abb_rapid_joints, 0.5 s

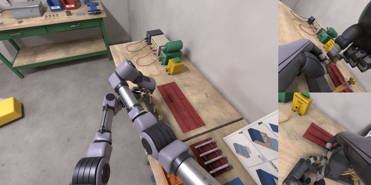R joints 62 -18 34 -45 -108 102, 657 -188 898, 1 -1 -100, -9 -100 1, 2, tips 16 33 108, 22 56 110, 5 45 63, -12 43 55, -28 40 50. L joints 51 -19 35 71 -51 -3, 660 -185 870, -24 -96 -16, -97 25 0, 3, tips 15 -37 125, 21 -55 124, 5 -56 125, -12 -43 55, -28 -40 51. Torso joints 350. Base. Head -16 52. Camera 233 -21 1457, 60 -17 -78, -27 -96 0
T_ROB_R: MoveAbsJ [61.8,-18.1,34.4,-45.4,-107.6,101.7], vmax, fine, tool0;
T_ROB_R: g_MoveTo 2.3;
T_ROB_R: Set_thumb [15.9,33.2,108.2];
T_ROB_R: Set_index [21.6,55.5,109.7];
T_ROB_R: Set_middle [5.0,45.4,62.6];
T_ROB_R: Set_ring [-11.8,42.8,55.4];
T_ROB_R: Set_little [-27.8,40.3,50.5];
T_ROB_L: MoveAbsJ [51.2,-19.1,34.6,70.9,-51.3,-3.2], vmax, fine, tool0;
T_ROB_L: g_MoveTo 3.1;
T_ROB_L: Set_thumb [14.9,-37.2,124.6];
T_ROB_L: Set_index [21.1,-54.9,124.2];
T_ROB_L: Set_middle [5.0,-55.9,124.5];
T_ROB_L: Set_ring [-11.8,-43.0,55.5];
T_ROB_L: Set_little [-27.7,-40.0,51.0];
Set_torso [349.8];
Set_base [0.0,0.0,0.0];
Set_head [-15.6,51.7];

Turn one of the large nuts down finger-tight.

T_ROB_R: MoveAbsJ [61.5,-18.3,34.9,-45.4,-107.9,101.3], vmax, fine, tool0;
T_ROB_R: g_MoveTo 11.1;
T_ROB_R: Set_thumb [15.9,25.2,108.8];
T_ROB_R: Set_index [22.8,64.2,108.9];
T_ROB_R: Set_middle [5.0,44.9,65.0];
T_ROB_R: Set_ring [-11.7,41.8,57.4];
T_ROB_R: Set_little [-27.7,39.4,52.4];
T_ROB_L: MoveAbsJ [50.8,-19.1,35.2,70.6,-51.5,-2.6], vmax, fine, tool0;
T_ROB_L: g_MoveTo 0.0;
T_ROB_L: Set_thumb [20.7,-70.8,107.6];
T_ROB_L: Set_index [20.2,-39.0,116.4];
T_ROB_L: Set_middle [5.0,-37.5,114.4];
T_ROB_L: Set_ring [-11.6,-42.5,55.8];
T_ROB_L: Set_little [-27.5,-40.1,51.0];
Set_base [0.2,0.2,0.0];
